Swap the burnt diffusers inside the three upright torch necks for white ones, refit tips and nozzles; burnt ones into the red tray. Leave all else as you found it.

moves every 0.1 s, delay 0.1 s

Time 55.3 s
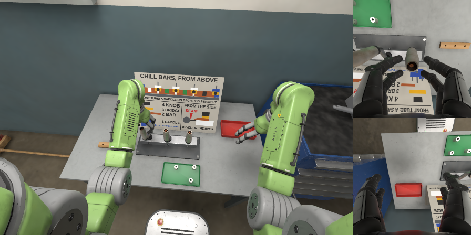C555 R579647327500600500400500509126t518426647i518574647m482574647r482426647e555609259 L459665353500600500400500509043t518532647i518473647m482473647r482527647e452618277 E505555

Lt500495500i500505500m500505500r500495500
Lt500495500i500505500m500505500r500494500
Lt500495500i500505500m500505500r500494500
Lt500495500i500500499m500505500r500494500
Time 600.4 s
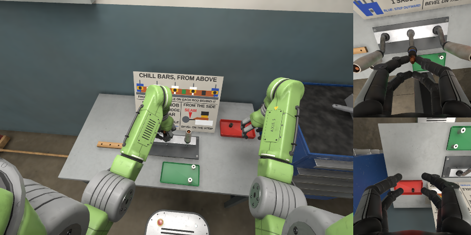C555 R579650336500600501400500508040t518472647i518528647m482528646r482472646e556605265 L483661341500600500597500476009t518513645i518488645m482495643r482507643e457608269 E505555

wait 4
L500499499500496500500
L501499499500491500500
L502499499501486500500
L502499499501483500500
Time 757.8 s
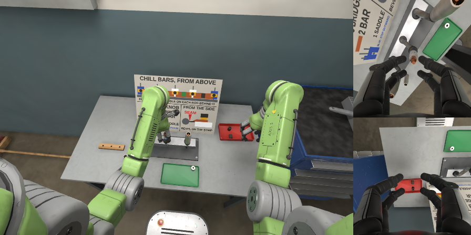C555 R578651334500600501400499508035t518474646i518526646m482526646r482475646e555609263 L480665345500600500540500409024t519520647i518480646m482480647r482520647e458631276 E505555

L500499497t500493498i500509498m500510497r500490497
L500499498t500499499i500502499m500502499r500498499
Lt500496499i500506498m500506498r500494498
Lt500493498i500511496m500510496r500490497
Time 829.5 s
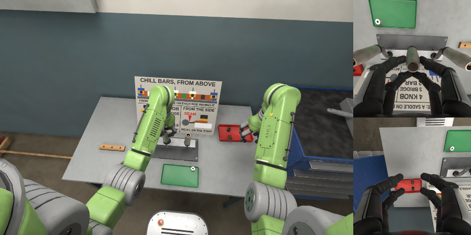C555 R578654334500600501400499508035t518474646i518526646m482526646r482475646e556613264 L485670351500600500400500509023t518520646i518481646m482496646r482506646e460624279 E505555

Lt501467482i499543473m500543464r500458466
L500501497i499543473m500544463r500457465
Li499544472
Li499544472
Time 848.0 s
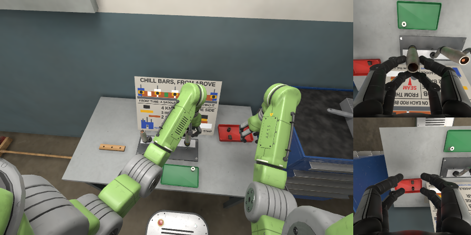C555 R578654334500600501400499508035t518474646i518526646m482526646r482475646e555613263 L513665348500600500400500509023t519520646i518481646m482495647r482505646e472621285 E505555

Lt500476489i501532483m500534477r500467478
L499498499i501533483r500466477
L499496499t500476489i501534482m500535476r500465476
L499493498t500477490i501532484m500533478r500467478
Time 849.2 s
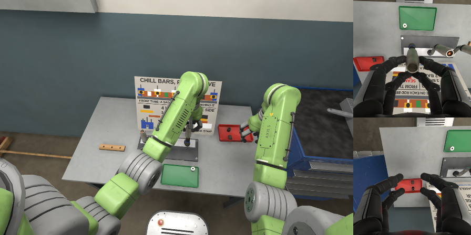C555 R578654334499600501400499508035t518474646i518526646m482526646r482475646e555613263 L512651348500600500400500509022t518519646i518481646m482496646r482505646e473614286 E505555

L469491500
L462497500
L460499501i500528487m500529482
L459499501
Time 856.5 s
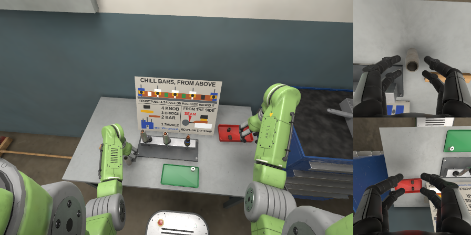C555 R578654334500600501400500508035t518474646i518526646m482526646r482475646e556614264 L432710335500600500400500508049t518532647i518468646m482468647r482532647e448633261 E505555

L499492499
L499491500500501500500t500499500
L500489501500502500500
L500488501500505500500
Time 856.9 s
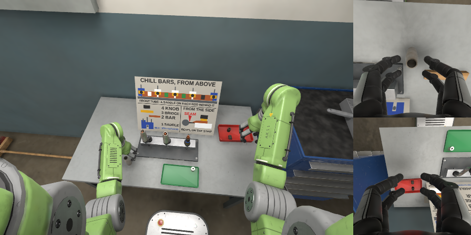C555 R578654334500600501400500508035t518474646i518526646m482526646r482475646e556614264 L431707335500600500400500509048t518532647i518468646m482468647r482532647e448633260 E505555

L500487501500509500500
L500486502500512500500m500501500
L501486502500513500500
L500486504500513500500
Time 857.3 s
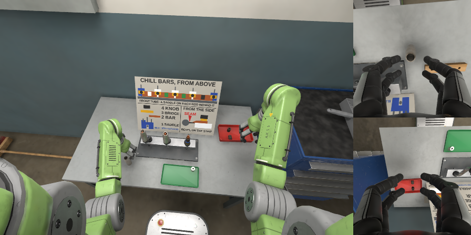C555 R578654334500600501400500508035t518474646i518526646m482526646r482475646e556614264 L432701336500600500402500521048t518532647i518468646m482468647r482532647e447631261 E505555

L499485505500513500500
L499484506500514500500t500499500i500501500r500499500
L499485506499514500500
L499485507499514500500
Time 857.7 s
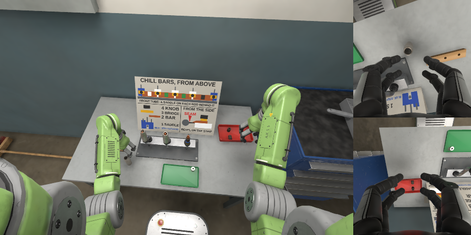C555 R578654334500600501400500508035t518474646i518526646m482526646r482475646e556614264 L431695339500600500409500541047t518531647i518468646m482469647r482532647e447629263 E505555

L499483508500515500500
L500482507500516500500i500501500m500501500r500499500
L501481507500516500500
L503481507500516500500t500498500i500503500m500503500r500497500
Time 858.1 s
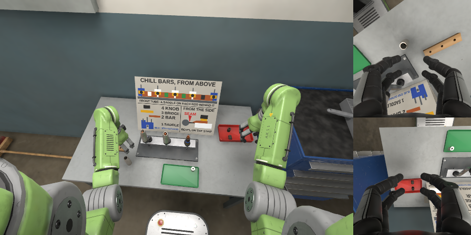C555 R578654334500600501400500508035t518474646i518526646m482526646r482475646e556614264 L431688342500600500420500560046t518531647i518469646m482469647r482531647e447626266 E505555

L504481506500516500500t500499500i500501500m500501500r500499500
L505480506500516500500
L505479506500516500500
L507478505500517500500
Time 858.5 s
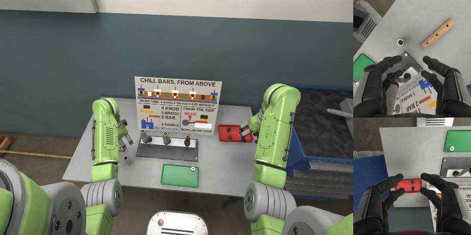C555 R578654334500600501400500508035t518474646i518526646m482526646r482475646e556614264 L433679345500600500437500578043t518530647i518471646m482471647r482529647e446622269 E505555

L509477505500517500500
L511478504500517500500t500499500i500501500m500501500
L512478503500517499500
L514479502499518499500t500498500i500503500m500503500r500497500
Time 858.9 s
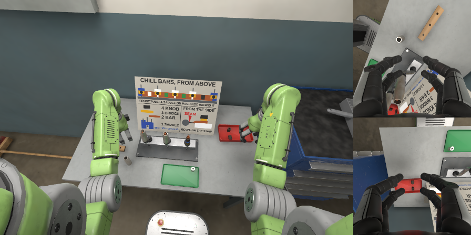C555 R578654334500600501400500508035t518474646i518526646m482526646r482475646e556614264 L437670348499600500460500591043t518530647i518471646m482471647r482529647e447618272 E505555

L516479501500518500500t500499500i500501500m500501500r500499500
L518480500500518500500
L519482500500518500500
L520483499500518500500
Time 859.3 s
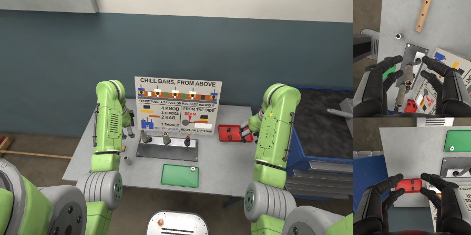C555 R578654334500600501400500508035t518474646i518526646m482526646r482475646e556614264 L444661348500600500486500599040t518528647i518472646m482472647r482528647e448613273 E505555

L521484497500518500500e505497502
L522486496499518500500r500499500e505499503
L522487497500518499500e505498503
L523488497500519499500t500499500i500501500m500501500e505497502
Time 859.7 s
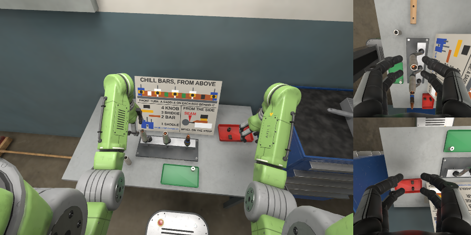C555 R578654334500600501400500508035t518474646i518526646m482526646r482475646e556614264 L453654348499600500514500599040t518528647i518472646m482472647r482528647e451610273 E505555

L524490495500519500500e506497501
L525491495500518500500t500498500i500503500m500503500r500497500e506497501
L524493495500518500500t500499500i500501500m500501500r500499500e506499502
L523494495500518499500e506499502
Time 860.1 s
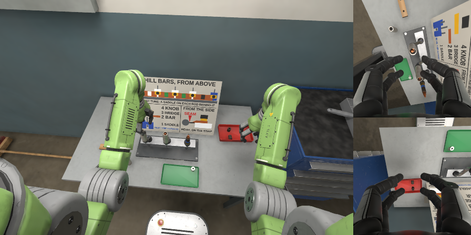C555 R578654334500600501400500508035t518474646i518526646m482526646r482475646e556614264 L463649346499600500541500591038t518527647i518473646m482473647r482527647e453609273 E505555

L523494494500518499500i500499500m500499500r500501500e506497501
L523495494499518500500i500500501m500499500e506497501
L523497494500518500500m500501500e507500502
L523498495500518499500t500499500i500501500m500501500r500499500e506501502
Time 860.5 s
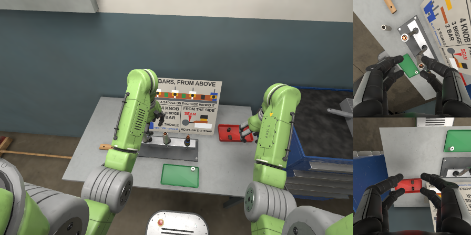C555 R578654334500600501400500508035t518474646i518526646m482526646r482475646e556614264 L474647344499600500565501576037t518526646i518474647m482474647r482526647e456608273 E505555

L523498494500518499500
L522499494500518500500
L521502494500518500500
L521502496500518499500
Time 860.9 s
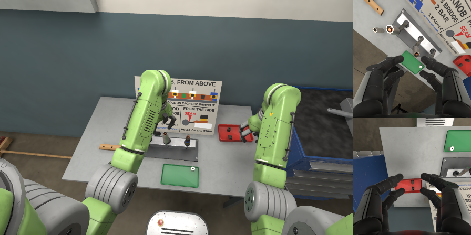C555 R578654334500600501400500508035t518474646i518526646m482526646r482475646e556614264 L484647342499600500583501556035t518525646i518475647m482474647r482526647e459607273 E505555

L521502496500517499500
L521503496500517500500t500499500i500501500m500501500r500499500
L519504496500517500500
L518504496500517499500
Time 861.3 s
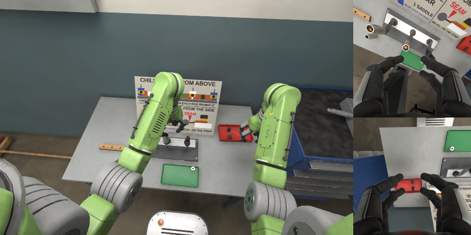C555 R578654334500600501400500508035t518474646i518526646m482526646r482475646e556614264 L493648341499600500595501531035t518525646i518475647m482475647r482525646e462607274 E505555

L517504496501517499500
L515506496501516500500
L515507496500515500500
L514508497500515499500
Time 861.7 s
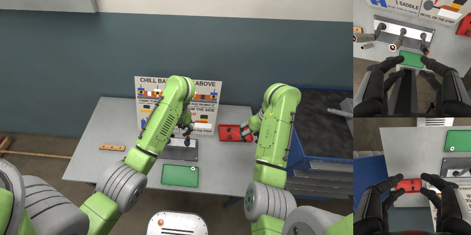C555 R578654334500600501400500508035t518474646i518526646m482526646r482475646e556614264 L501651339499600500600501506033t518524646i518476647m482475647r482525646e464607275 E505555

L512509499500515499500
L510510499500515499500t500498499i500503499m500503499r500497499
L509512498500515499500t500494499i500509498m500509498r500491498
L507513498501515500500t500498499i500504499m500504499r500496499
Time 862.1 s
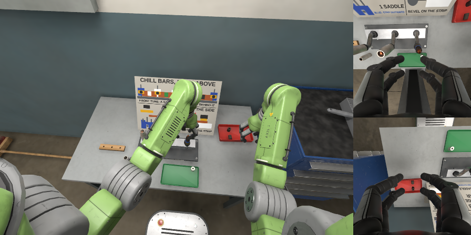C555 R578654334500600501400499508035t518474646i518526646m482526646r482475646e555614264 L507655339500600500599500483032t518524646i518476646m482476646r482524646e466608276 E505555

L505513498501514500500t500502501i500498501m500498501r500502501
L503513499500513499500t500503501
L501513499500513499500i500496501
L499512499500513500500i500499500
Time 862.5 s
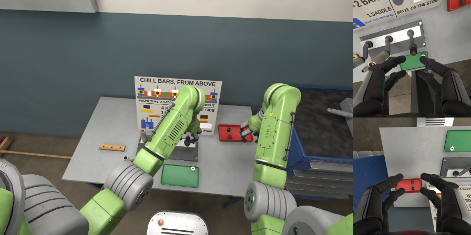C555 R578654334500600501400499508035t518474646i518526646m482526646r482475646e555614264 L509661339500600500593500462029t518523646i518478646m482478646r482522646e467610276 E505555

L498511500500512500500
L498509500501510500500
L499508499501506500500
L499507499500503500500
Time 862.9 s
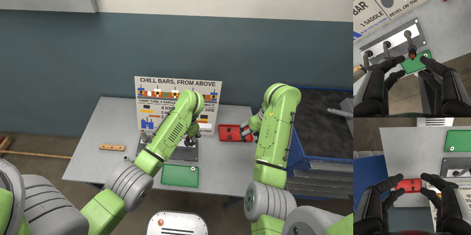C555 R578654334500600501400499508035t518474646i518526646m482526646r482475646e555614264 L509666339499600500584501446031t518523646i518477646m482477647r482523647e467612275 E505555

L499505500
L499504500
hold
hold
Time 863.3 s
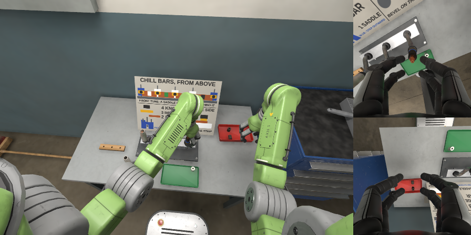C555 R578654334500600501400499508035t518474646i518526646m482526646r482475646e555614264 L509669339499600500583501444031t518523646i518477646m482477647r482523647e467613276 E505555

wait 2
L499498499t500498500i500502500m500503500r500497500
L499498500t500495500i500504500m500505500r500495500
Li500504500m500505500
Lt500495500i500504500m500505500r500495500
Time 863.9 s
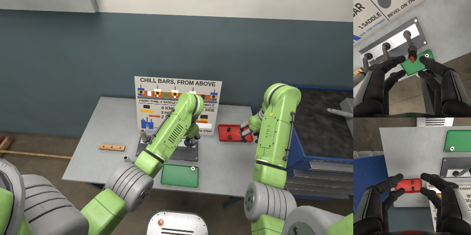C555 R578654334500600501400499508035t518474646i518526646m482526646r482475646e556614264 L509668340499600500583501444027t518521646i518479646m482479647r482521647e467613276 E505555

Lt500497499i500505499m500505499r500495499
Lt500486495i500520492m500520492r500480492
Lt500496500i500503500m500503500r500497500
Lt500503501i500496502m500501502r500499502
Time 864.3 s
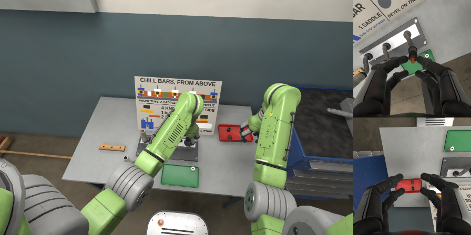C555 R578654334500600501400499508035t518474646i518526646m482526646r482475646e555614264 L509668340499600500583500444011t518514645i518487645m482488645r482512645e467613276 E505555

Li500495502m500498503r500502503
Lm500502501r500498501
L499500499m500504500r500496500
Lm500504500r500496500
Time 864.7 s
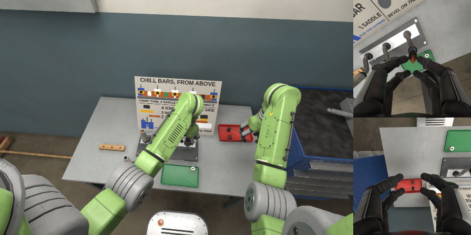C555 R578654334500600501400499508035t518474646i518526646m482526646r482475646e555614264 L509668340499600500583501444018t518517646i518484646m482490646r482510646e467613276 E505555

Lm500505500r500496500
Lt500491497i500513495m500512494r500488494
Lt500478490i500531484m500529481r500471481
Lt500501501i500502501m500502500r500498500
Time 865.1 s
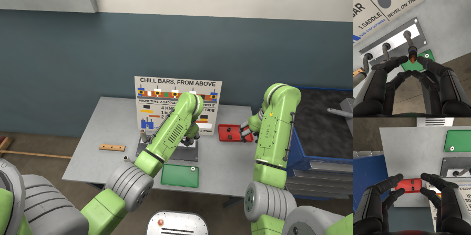C555 R578654334500600501400499508035t518474646i518526646m482526646r482475646e555614264 L509669340499600500583501444014t518515646i518486646m482494647r482506646e467613276 E505555

Lt500493497i500510496m500514493r500486493
Lt500480490i500528485m500531480r500469481
Lt500468480i500541469m500544463r500456463
Li500540470m500543464r500457464
Li500540470m500543464
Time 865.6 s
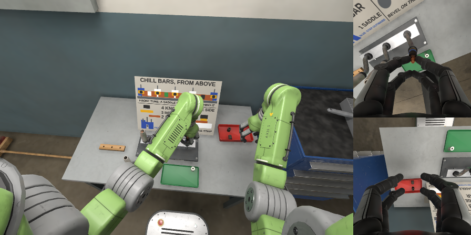C555 R578654334500600501400499508035t518474646i518526646m482526646r482475646e555614264 L509669340499600500583500444007t519512645i518489645m482496646r482505645e467613276 E505555

hold
L500499499500496499500t500470482
L500498499500492499500
L500498498501487500500
L501499498501483500500
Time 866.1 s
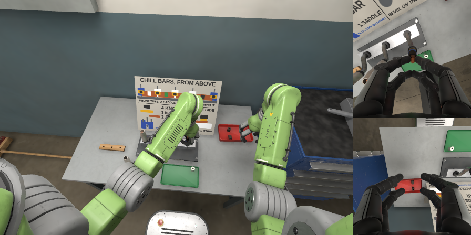C555 R578654334500600501400499508035t518474646i518526646m482526646r482475646e556614264 L509669339500600500586500449007t518512645i518490645m482496646r482505645e467613276 E505555

L501498498500481500500
L502498498500480500500
L502498498500480500500
L502498498500481500500
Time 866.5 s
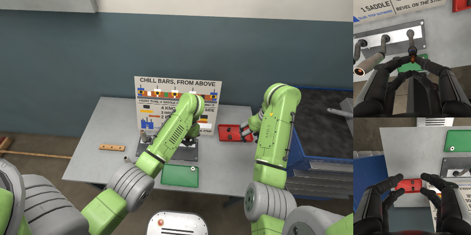C555 R578654334499600501400499508035t518474646i518526646m482526646r482475646e555614264 L510669339499600500597500474007t518512645i518489645m482496646r482505645e467615276 E505555

L502498498501481500500
L502498498501481500500
L502498498500481500500
L502498498500481499500
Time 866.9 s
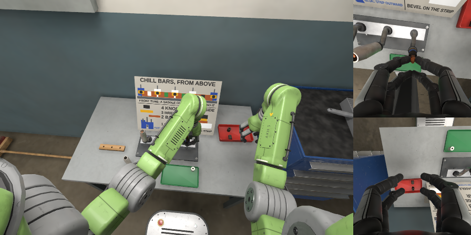C555 R578654334499600501400499508035t518474646i518526646m482526646r482475646e555614263 L512669338499600500600501503007t518512645i518489645m482496646r482505645e468616276 E505555

L502498499500481499500
L502498499500481500500
L502498499501481500500
L502498500501481500500
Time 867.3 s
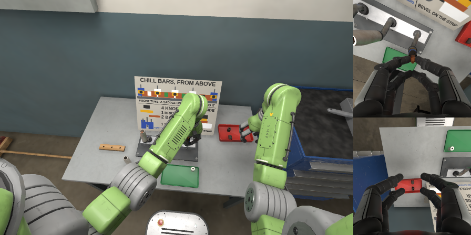C555 R578654333500600501400499508035t518474646i518526646m482526646r482475646e555614263 L513669338500600499595500531007t518512645i518489645m482496646r482505645e469617276 E505555

L502498500500481500500
L502498500500481500500
L502498500500481500500
L502498500500481500500
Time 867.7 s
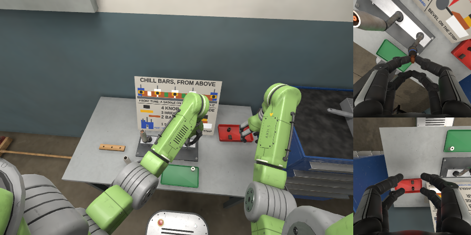C555 R578654333500600501400499508035t518474646i518526646m482526646r482475646e555614263 L515669339500600500582500557007t518512645i518489645m482496646r482505645e470618277 E505555

L502498500501481500500
L502498501501481500500
L501498501500481500500
L501497501500481500500
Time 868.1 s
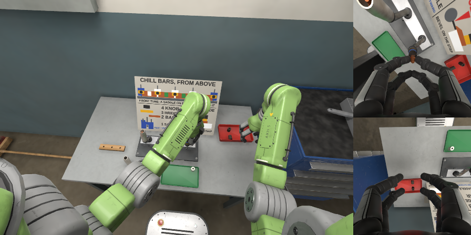C555 R578654333500600501400500508035t518474646i518526646m482526646r482475646e556614263 L516669340500600500562500579007t518512645i518489645m482496646r482505645e471619278 E505555

L501498501500481500500
L501498501500481500500
L501498501501481500500
L501498501501481500500
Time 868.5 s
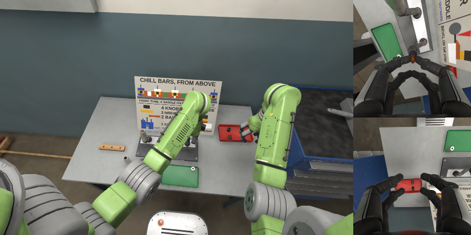C555 R578654333500600501400499508035t518474646i518526646m482526646r482475646e555614263 L516669341500600499537501593007t518512645i518489645m482496646r482505645e472620280 E505555

L501498501500481500500
L500499501500481500500
L500498501500481500500
L500498501500481501500
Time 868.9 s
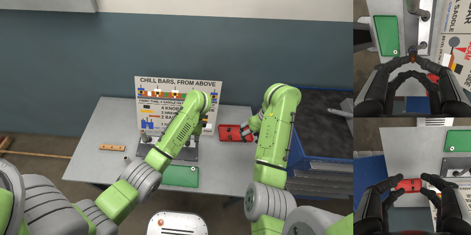C555 R578654333500600501400500508035t518474646i518526646m482526646r482475646e556614263 L517669342500600500508500600007t518512645i518489645m482496646r482505645e472621281 E505555

L500499502500481501500
L500499502500481500500
L499498501500481500500
L499499501500481500500
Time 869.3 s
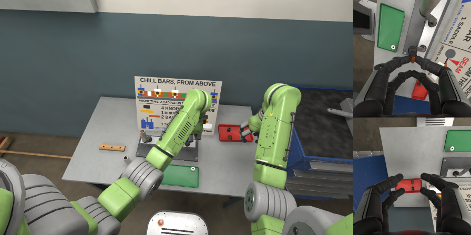C555 R578654333500600501400500508035t518474646i518526646m482526646r482475646e556614263 L517669344500600500479500598007t518512645i518489645m482496646r482505645e473622282 E505555

L499499501500482500500
L499498501500482500500
L499498501500481500500
L499498501500481500500
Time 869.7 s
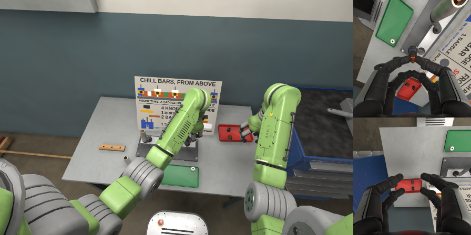C555 R578654333500600501400500508035t518474646i518526646m482526646r482475646e556614263 L517669345500600500453500588007t518512645i518490645m482496646r482505645e473622283 E505555

L498498501500481500500
L498498502500481500500
L498498501500481500500
L498498501500481500500
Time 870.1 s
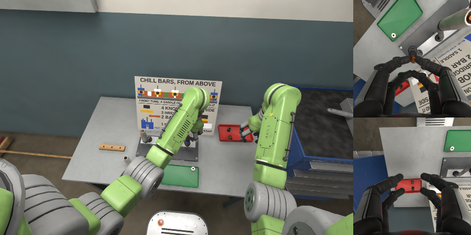C555 R578654333500600501400500508035t518474646i518526646m482526646r482475646e556614263 L516669346500600500429500571007t518512645i518489645m482496646r482505645e473623284 E505555

L498498501500481500500
L498498501500481500500
L498498501500481500500
L498498501500481500500
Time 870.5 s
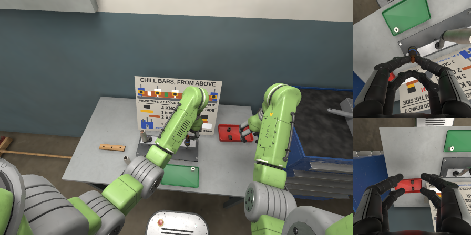C555 R578654333500600501400500508035t518474646i518526646m482526646r482475646e556614263 L515668347500600500412500547007t518512645i518490645m482496646r482505645e473624284 E505555

L497498500500481500500
L497498500500481500500
L497498500500481500500
L497498500500481500500
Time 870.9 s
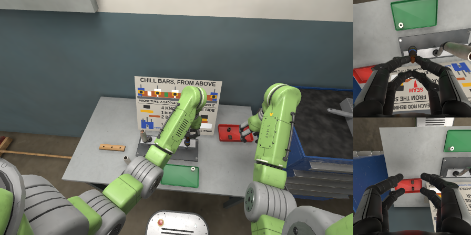C555 R578654334500600501400499508035t518474646i518526646m482526646r482475646e556614263 L514668348500600500402500520007t518512645i518490644m482496646r482505645e473625285 E505555

L497498500500481500500
L497498499500481500500
L497498499500481500500
L498498499500481500500
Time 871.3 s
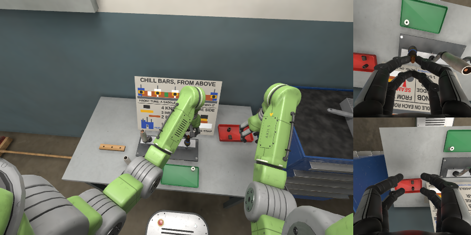C555 R578654334500600501400500508035t518474646i518526646m482526646r482475646e556614264 L512668348500600500400500491007t518512645i518490645m482496646r482505645e472626285 E505555

L498498499500481500500
L497498499500481500500
L497498499500481500500
L498499499500481500500
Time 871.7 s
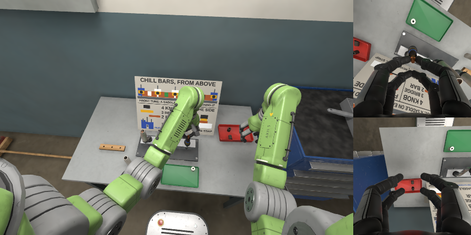C555 R578654334500600501400500508035t518474646i518526646m482526646r482475646e556614264 L511668348500600500407500463007t518512645i518490645m482496646r482505645e472627285 E505555

L497498498500481500500
L497498498500481500500
L498499498500481500500
L498498497500481500500
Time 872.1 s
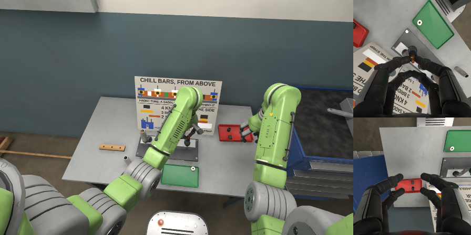C555 R578654334500600501400499508035t518474646i518526646m482526646r482475646e556614264 L510668347500600500421500438007t518513645i518490644m482496646r482505645e471629284 E505555

L498498497500481500500
L498498497500481500500e498499498
L498498496500481500500
L498499496500481500500
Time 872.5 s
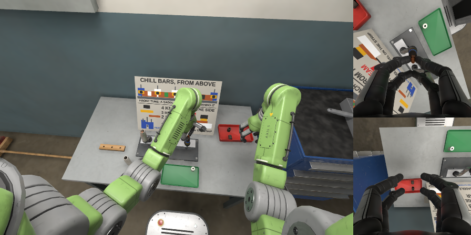C555 R578654334500600501400500508035t518474646i518526646m482526646r482475646e556614264 L509669346500600500442500418007t518513645i518490644m482496646r482505645e471630283 E505555

L499499496500481499500
L499499496500481499500
L499499496500481500500
L499498496500481500500
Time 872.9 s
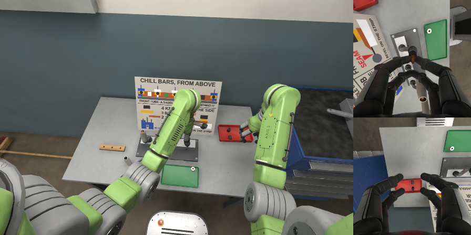C555 R578654334500600501400500508035t518474646i518526646m482526646r482475646e556614263 L508669345500600500469500405007t518512645i518490644m482496646r482505645e470631282 E505555

L499499496500481500500
L500499496500482500500
L500498497500485500500
L500498498500490500500
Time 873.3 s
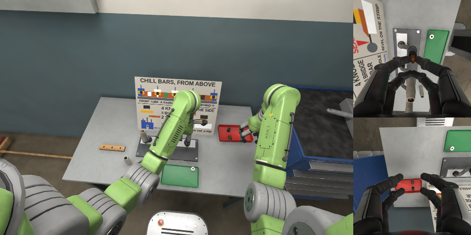C555 R578654334500600501400499508035t518474646i518526646m482526646r482475646e556614264 L507669344500600500497500400007t518512645i518490644m482496646r482505645e469632281 E505555

L500498498500495500500
hold
hold
hold
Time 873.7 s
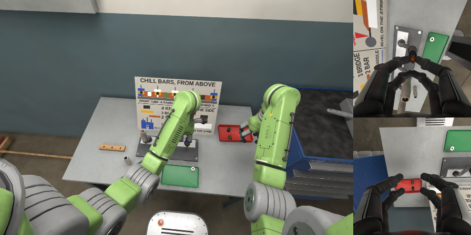C555 R578654334500600501400499508035t518474646i518526646m482526646r482475646e556614263 L507669343500600500507500400007t518512645i518490644m482496646r482505645e470632281 E505555

hold
Lt500484492i499523488m500525485r500475485
Lt500501500i500501500m500501500r500499500
Li500499500m500499500r500501500
Lt500501500i500499500m500499500r500501500
Lt500501499i500499499m500499499r500501499
L499500499t500502499i500499499m500498499r500502499
